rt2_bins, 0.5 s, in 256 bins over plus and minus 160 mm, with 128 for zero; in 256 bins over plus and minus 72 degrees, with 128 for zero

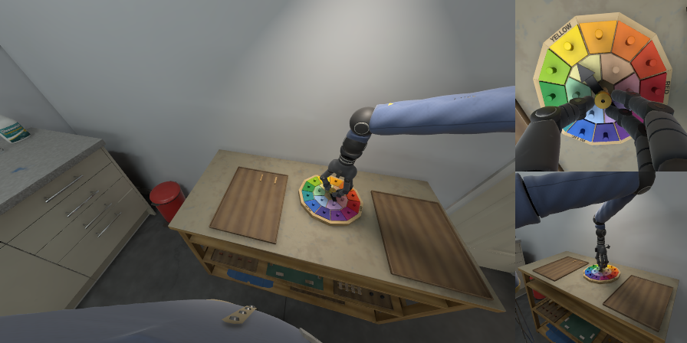R 742 -123 78, 0 1 -100, -31 -95 0, 22, tips 0 -22 177, 15 26 178, -15 18 178. Base. Camera 134 24 711, 66 25 -70, 35 -94 0

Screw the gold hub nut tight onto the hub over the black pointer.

0 129 129 128 128 128 66 247 128 133 127 128 124 127 128 126 127 128 128 128
